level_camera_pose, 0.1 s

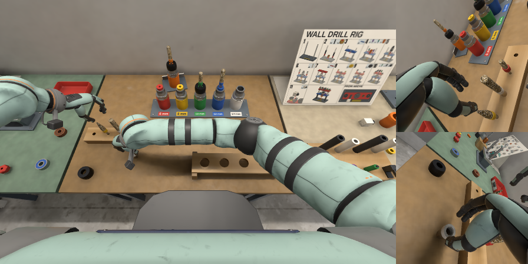R -246 534 220, 1 100 0, -94 1 35, 39, tips 13 14 104, 20 65 105, 6 65 105. L -342 443 314, 1 100 1, -50 1 -86, 30, tips 13 -18 105, 20 -61 106, 6 -61 105. Base. Head 0 56. Camera 1396, 0 87 49, 100 0 0
R438633305501600500406501535039t500500500i500500500m500500500 L415611328501600501450501414030t500500500i500500500m500500500 B500500500 E500500

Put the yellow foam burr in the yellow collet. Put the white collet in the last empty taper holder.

R438634306500600500406500534039m500500499 L409616327501600500450500414030
